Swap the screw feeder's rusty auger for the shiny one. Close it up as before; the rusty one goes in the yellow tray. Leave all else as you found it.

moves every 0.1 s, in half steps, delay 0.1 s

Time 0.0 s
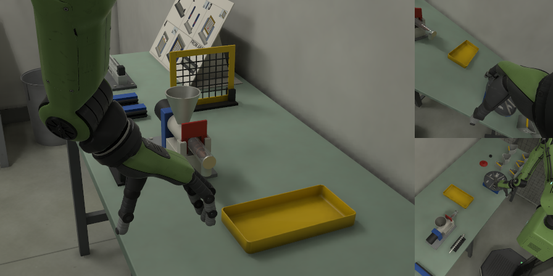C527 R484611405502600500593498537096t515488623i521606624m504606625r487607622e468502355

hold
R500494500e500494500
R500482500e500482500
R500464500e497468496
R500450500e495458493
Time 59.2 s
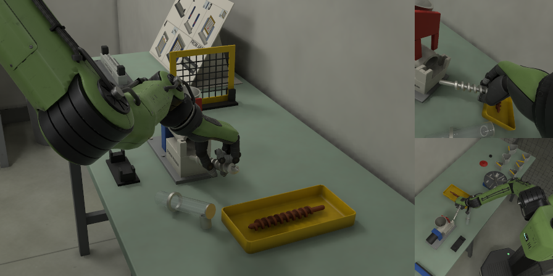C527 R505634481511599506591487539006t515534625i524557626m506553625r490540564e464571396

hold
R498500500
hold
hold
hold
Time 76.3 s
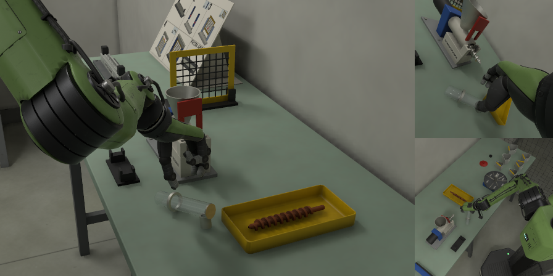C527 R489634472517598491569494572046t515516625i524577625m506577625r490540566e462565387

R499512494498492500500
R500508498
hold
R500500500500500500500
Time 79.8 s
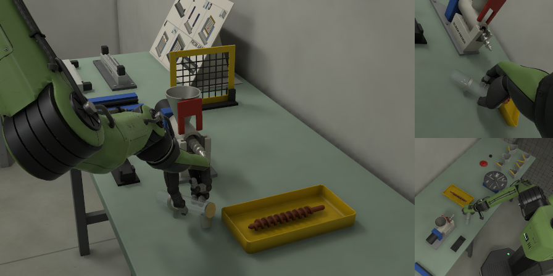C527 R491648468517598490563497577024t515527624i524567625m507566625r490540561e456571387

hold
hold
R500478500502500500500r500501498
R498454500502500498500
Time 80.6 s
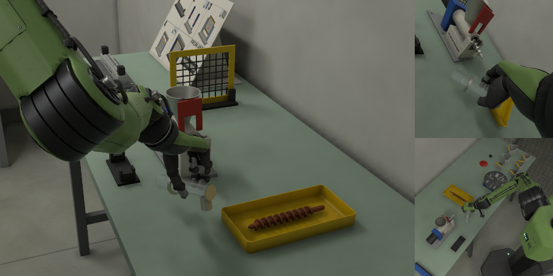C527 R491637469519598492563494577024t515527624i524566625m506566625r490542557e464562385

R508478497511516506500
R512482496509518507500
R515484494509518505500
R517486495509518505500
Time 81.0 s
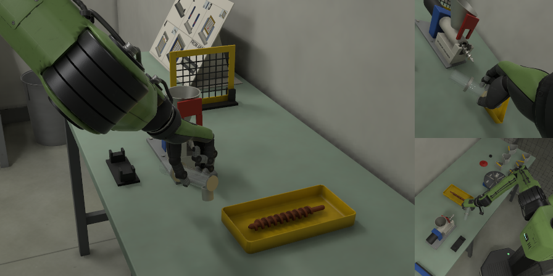C527 R493631468515599496572492569024t515527624i524566625m506566625r490543556e471554385

R524490496507518503500
R530496495506518499500
R534502499506518499500
R537508504506518497500
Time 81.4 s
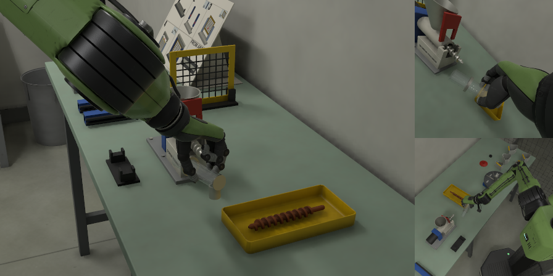C527 R498629468512599500580490559024t515527624i524566625m506566625r490543556e475549386

R536514511506518499500
R533520515508518499500
R527522518508518501500
R519520517509516503500
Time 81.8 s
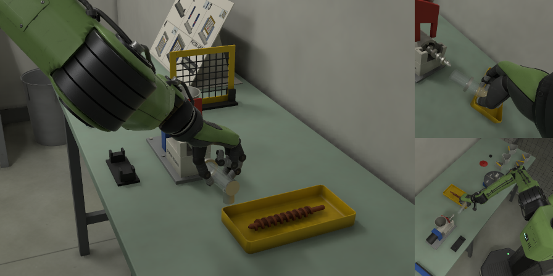C527 R506633470513599503588487547024t515527624i524566625m506566625r490543556e471557388

R512512512507510503500
R507504507504506501500
hold
hold
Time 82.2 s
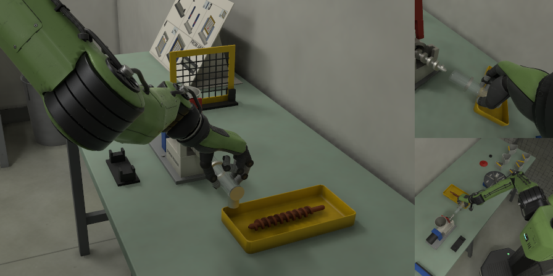C527 R508636473512599507591487539024t515527624i524566625m506566625r490543556e468563391

Rt500518494
hold
hold
R494500503502500502500
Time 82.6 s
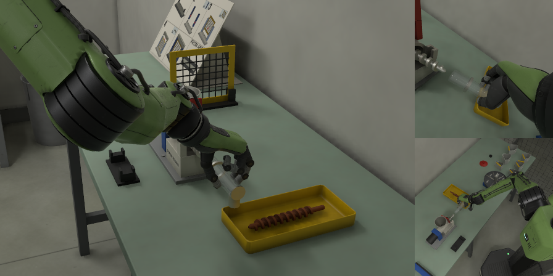C527 R509636473512599507592487538024t514527624i524566625m506566625r490543556e468563391

R489502508
R489502508502500502500
R493500509
R494498511
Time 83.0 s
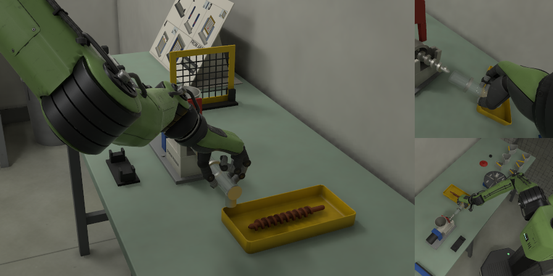C527 R507636474510599509592487538024t514527624i524566625m506566625r490543556e467564391

R494500513
R494500513
R492500513t502519495
R493498517
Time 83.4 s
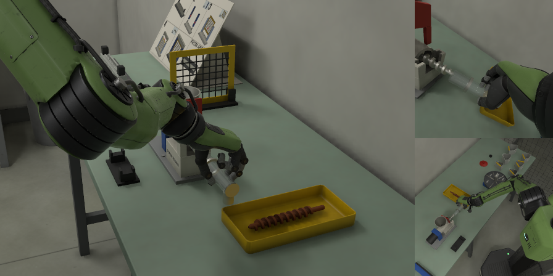C527 R506636477510599509592487538024t514527624i524566625m506566625r490543556e465567393

R491498522
R486498530500500502500
R484498539
R484498539500500502500
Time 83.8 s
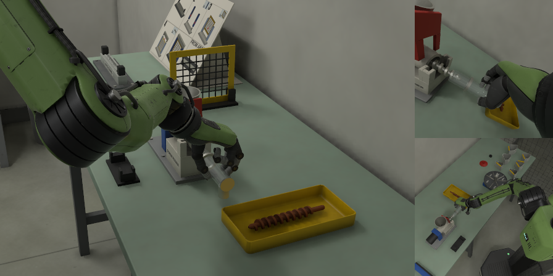C527 R504636482509599509592488538024t514527624i524566625m506566625r490543556e463571396

R484498531498498502500
R489498520
R494498513
R496498511
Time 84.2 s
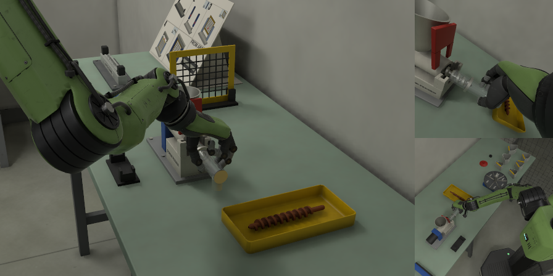C527 R501635488508599508592489538024t514527624i524566625m506566625r490543556e459577401

R494498511500500502500
R495498509
R495498509
R495498509498500500500
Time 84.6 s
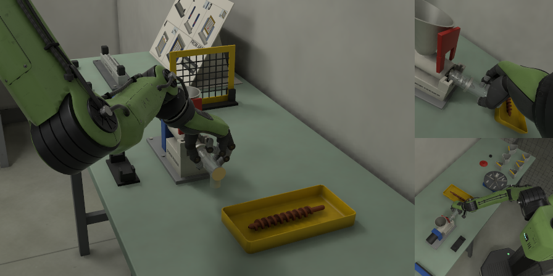C527 R500635490508599508592490538024t514527624i524566625m506566625r490543556e458579403

R495500509
R495500509
R496498511500500500500
R494496511498500500500
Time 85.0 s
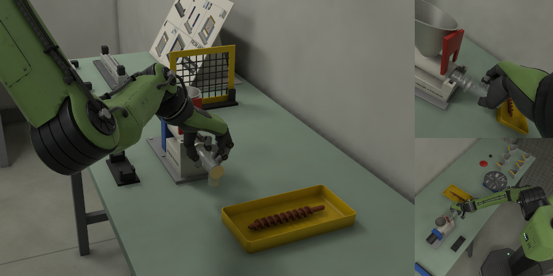C527 R499635492507600507592491538024t514527624i524566625m506566625r490543556e457580405

R494498511498500502500
R492500515
R493500517
R489498524498500502500
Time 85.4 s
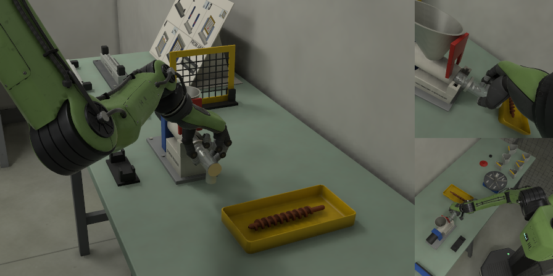C527 R498635495506600506592492538024t514527624i524566625m506566625r490543556e456582408

R486500530497500505500
R486500530499500504500
R489500524499500504500
R492500513t502518495
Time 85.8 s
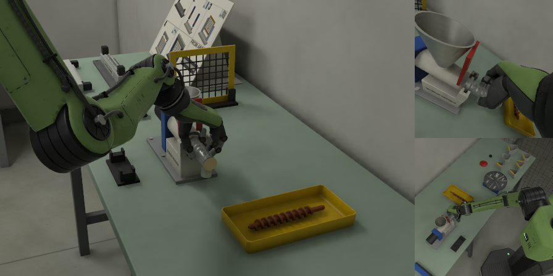C527 R496635500503600505592495538024t514527624i524566625m506566625r490543556e453585414

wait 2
Rt502514496i499493498m500493497
Rt500505499i500498499m500497499
Rt500499500i500501500m500501500
Rt500498500i500502500m500502500
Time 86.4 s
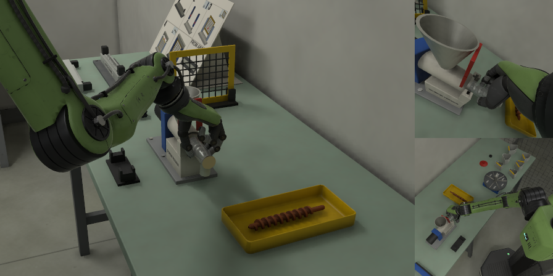C527 R495635501502600504592496538025t514527624i524567625m506567625r490543556e453586416

Rt500497500i500503500m500503500
Rt500496500i500504500m500504500
Rt500490500i500510500m500510500r500498504
Rt501491500i500508500m500508500r500499505
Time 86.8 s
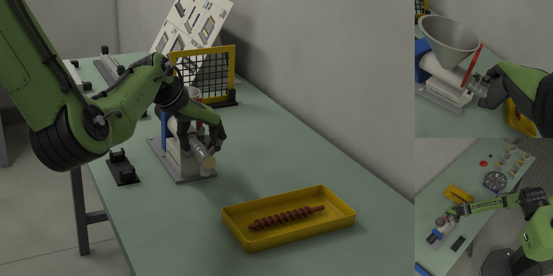C527 R495635502502600505592496539031t514524624i524570625m506570625r490543556e453586416

Rr500500506
Rr500499506
R500496500
R500478498500500498500r500499503
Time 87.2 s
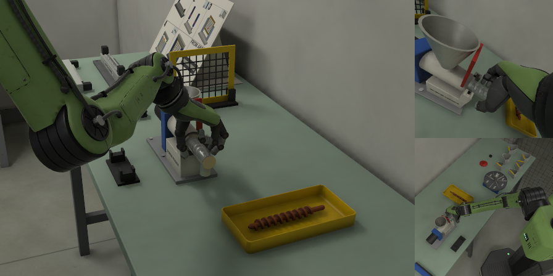C527 R495635502502600505592496539048t515516624i524578625m506578625r490541563e453586416

R500456498499502496500
R498450500499502496500r500500501
R499450504497500494500
R499446508493498495500
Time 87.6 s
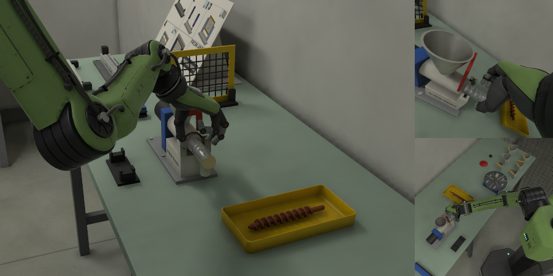C527 R495627501504600504592494538048t515515624i524578625m506578625r490540566e455584416

R500440512491496493500
R499432518489492494500
R496428525487490494500
R487438536488488500500
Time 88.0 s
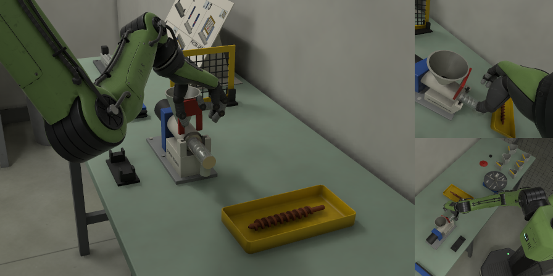C527 R495615504509600499591492541048t515515624i524578625m506578625r490540566e458583420

R483458545490488503500
R481480545495492507500
R482496541499494508500
R488502526501496506500
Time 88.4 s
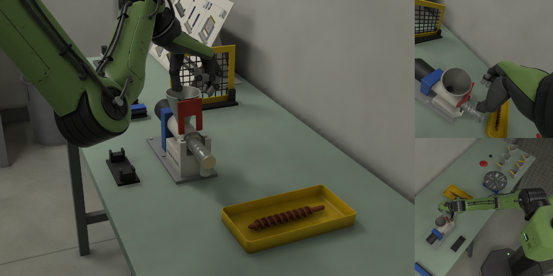C527 R492605512508599493587497548048t515515624i524578625m506578625r490540566e457585434

R494500513
R497498505
hold
R498500500500500500500
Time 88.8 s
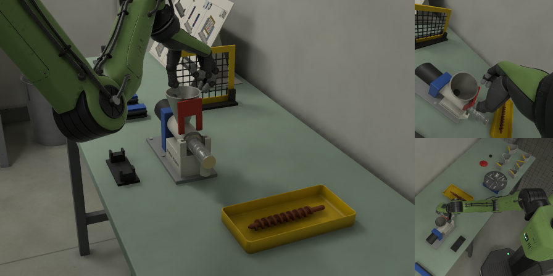C527 R490605516505600493587499550048t515515624i524578625m506578625r490540566e455586438

hold
R500500500
hold
Ri500501501
Rt500494501i498508501m500491497
Rt500484501i495518501m499474480
Rt500477500i495523499m500467461
Rt500479498i494518497m501477456
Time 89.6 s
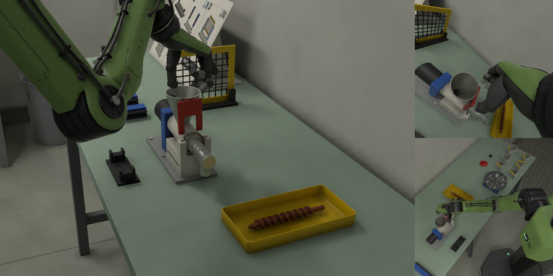C527 R490605516505600493587499550053t515509625i522587627m505567620r490540566e455586438

Ri495510497m501491470
Rm501498489
Rm500499495
Rt500499500
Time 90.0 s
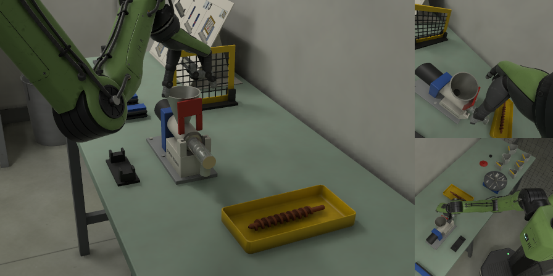C527 R490605516505600493587499550071t515489623i515606624m506544577r490540566e455586438

hold
hold
R500520502500500502500t500501501i500495502
R500540502501502504500t500510501i500484502
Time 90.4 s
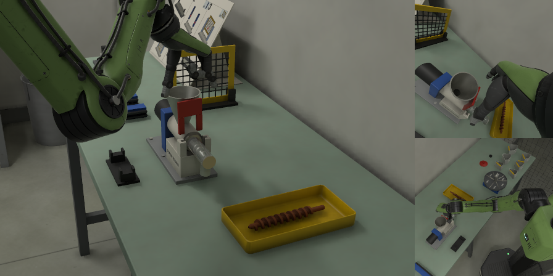C527 R490605516505600493587499550072t515488623i515606624m506543574r490540566e455586438

R502544502503502504500t500512501
R502534502t500512501i500491500
R500520500t500512502i500493501m500500499r500500499
Rt500503500i500499500m500501500r500500501
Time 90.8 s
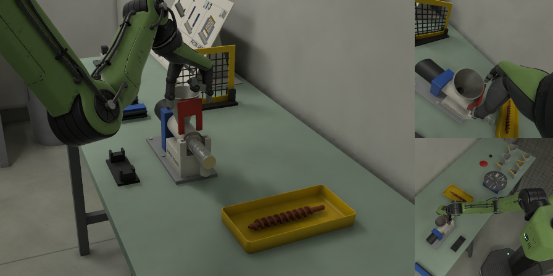C527 R490613516503600494587501549052t515499624i515590626m506543574r490540566e453587436

R498500500500500500500t500508500i500492500m500500499r500500499
Rt501520498i502480498m500500497r500500497
R500498500t500500499i500500499m500500501r500500501
Rt500498500i500501500r500500501
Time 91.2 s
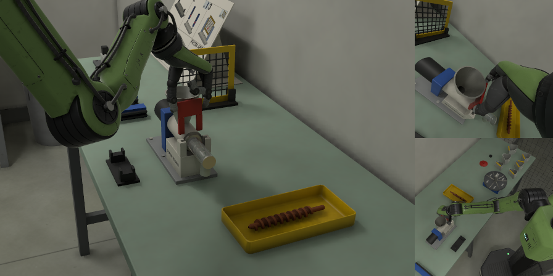C527 R490614516502600494587501549037t515510625i515581626m506544573r490540565e453587436

Rt500502500i500495500m500500501r500500501
Rt500509500i500488499m500500497r500500497
Rt501512499i501487498
Rm500500497r500500497
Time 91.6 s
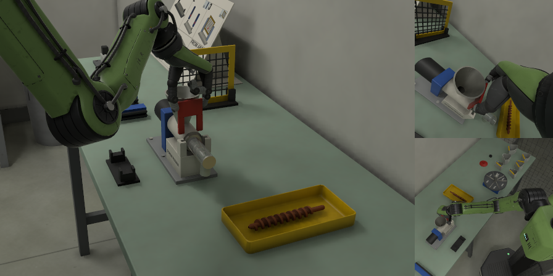C527 R490614516502600494587501549037t515510625i515579626m506544573r490540565e453587436

Rt500513499i501489499m500500497r500500497
Rm500500497
Rm500500497r500500497
Rt501512499i501488499m500500497r500501497
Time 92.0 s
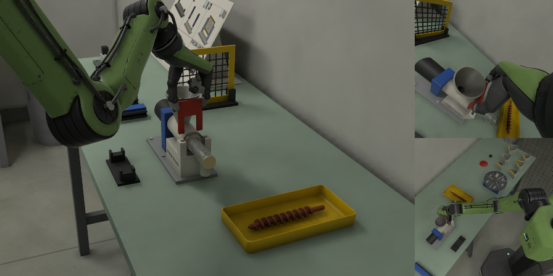C527 R490614516502600494587501549036t515511624i515579625m506544569r490540561e453587436

hold
Rm500500497r500501498
hold
Rm500501497r500501498
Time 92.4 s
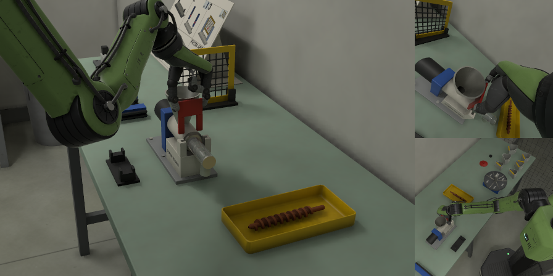C527 R490614516502600494587501549035t515511624i515579626m506544566r490541558e453587436

R500494500
R500490500
R500490498500502500500
R499494494500504500500
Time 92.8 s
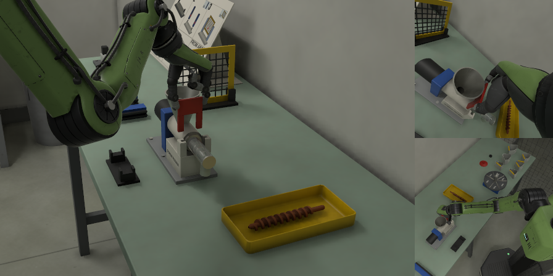C527 R490613516503600494587500549036t515511624i515579626m506545563r490542556e453587436

R502496488500508500500
R504500483502510500500
R506502483502510500500
R506502483502510500500
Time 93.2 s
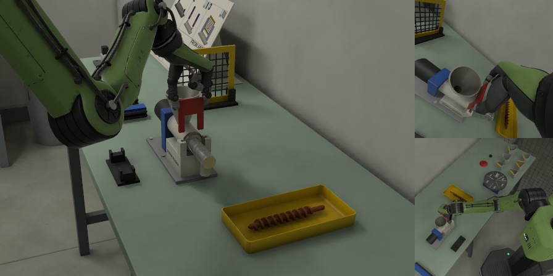C527 R491612513502600495590500544036t515511624i515579626m506545563r490542556e454586434

R504502485502510500500
R504500489502508500500
R503500493
hold
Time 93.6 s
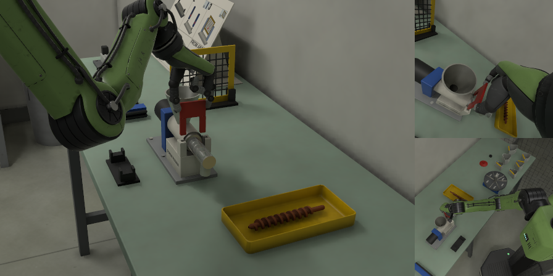C527 R492612511502600497592500538036t515511624i515579626m506545563r490542556e455586432

hold
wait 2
R498502500500498500500
R500504500498496498500
R500506500498496498500
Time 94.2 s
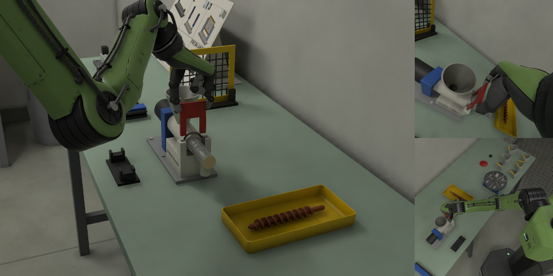C527 R492613510502600496592499539036t515511624i515579626m506545563r490542556e455586431

R500506500500496498500
R500506500
R500506500500498500500
R500508500
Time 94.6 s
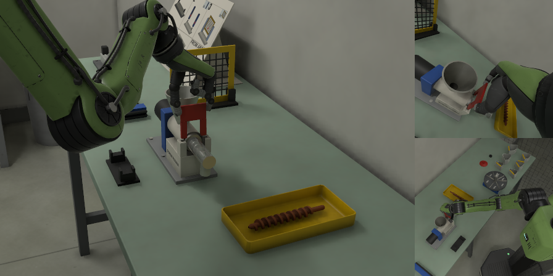C527 R492614510503600496591499541036t515511624i515579626m506545563r490542556e455586430

R498512498
R500510498
R500508498502502500500
R500506498
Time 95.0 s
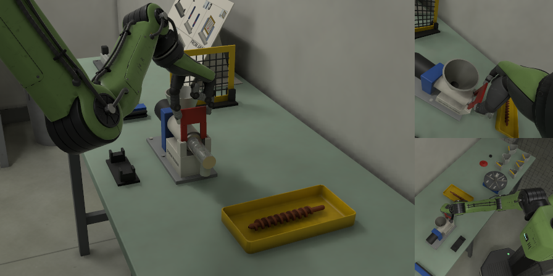C527 R492616510503600496591499542036t515511624i515579626m506545563r490542556e454586430

R500506498502502502500
R500506498
R500506498500504502500
R500504498500504502500
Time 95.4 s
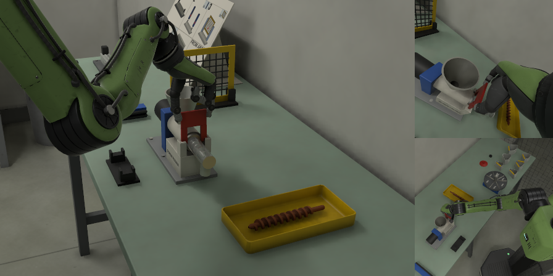C527 R492618510502600497592499540036t515511624i515579626m506545563r490542556e454586429

R500504498
R500506498502502502500
R500508498
R500514498502502502500
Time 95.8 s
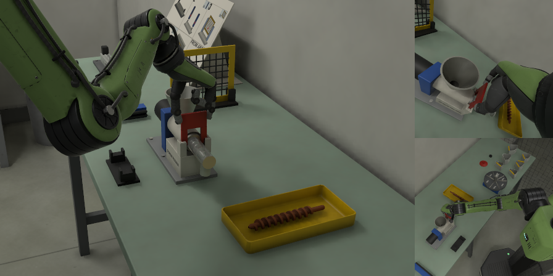C527 R492619509501600498592499538036t514511624i515579626m506545563r490542556e454586428

R498520500
R498522500502500502500
R500522500502500502500
R500514500
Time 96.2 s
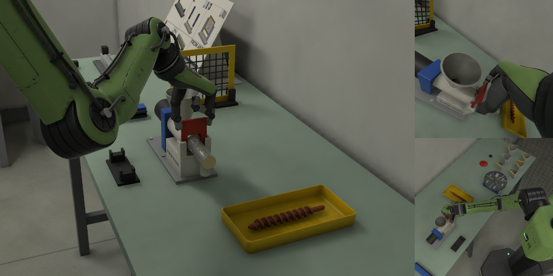C527 R493623509500600500592500538036t514511624i515579626m506545563r490542556e453587427

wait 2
Rt502509500i501491499r500501500
Rt501503500i500497500
Rt500499500i500501500r500499500
Rt500498500i500502500r500499500
Rt500497500i500503500
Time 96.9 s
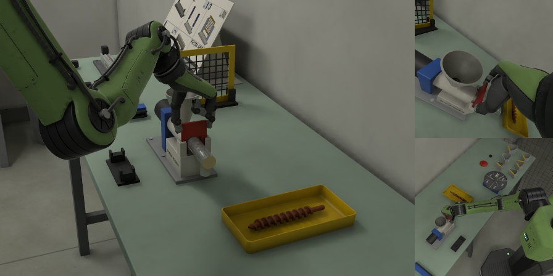C527 R493624509500600500593500538038t514510624i515581626m506545563r490542556e453587427

Rt500496500i500504500
Rt501492500i500510500m500499505r500499504
Rt501494500m500498507r500499505
Rm500499509r500500507
Rm500500506r500499506
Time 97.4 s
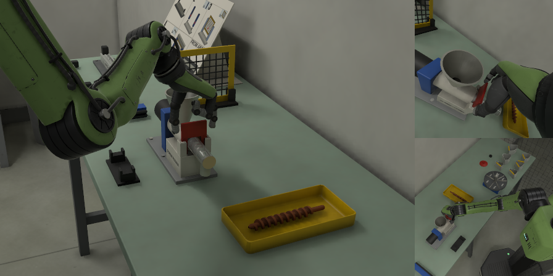C527 R493624509500600500593500538049t514503624i515590626m506543567r490541559e453587427

R500496500m500501504
R500478500498500498500r500499503
R498456498495500497500m500500502
R490442487495500497500m500500501
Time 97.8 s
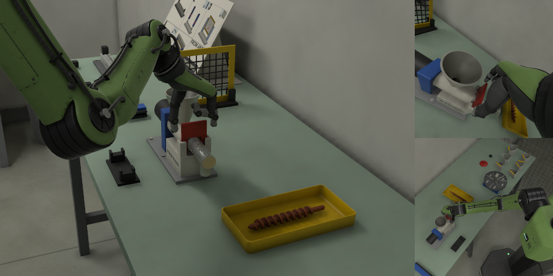C527 R493622509500600500593500538051t515502624i515591626m506544573r490540565e453587427

R480436473495502495500
R467440456499504494500
R459448445501504494500
R457456446501502496500
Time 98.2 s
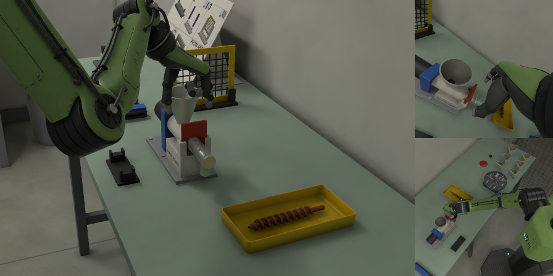C527 R490611505504600497593498537051t515502624i515591626m506544574r490540566e456585424

R463462453501502496500
R475474467
R485484478500502498500
R492494489
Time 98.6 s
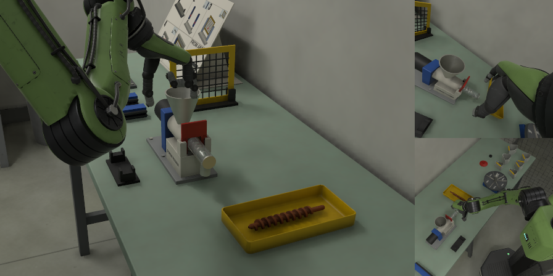C527 R481601494508600499593493535051t515502624i515591626m506544574r490540566e458582415

hold
R498500500
hold
hold
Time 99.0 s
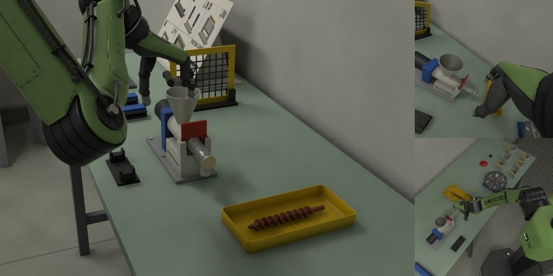C527 R480600492508600499594493534051t515502624i515591626m506544574r490540566e459582414

hold
hold
hold
hold
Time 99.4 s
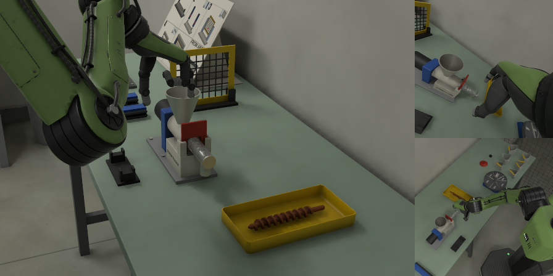C527 R480600492508600499594493534051t515502624i515591626m506544574r490540566e459582414

hold
hold
hold
hold
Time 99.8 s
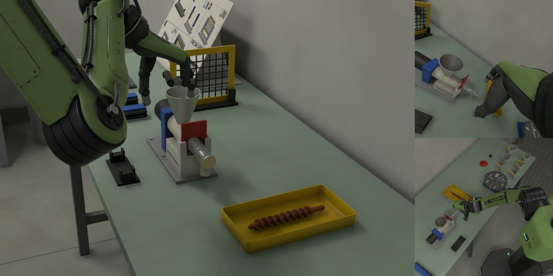C527 R480600492508600499594493534051t515502624i515591626m506544574r490540566e459582414

done
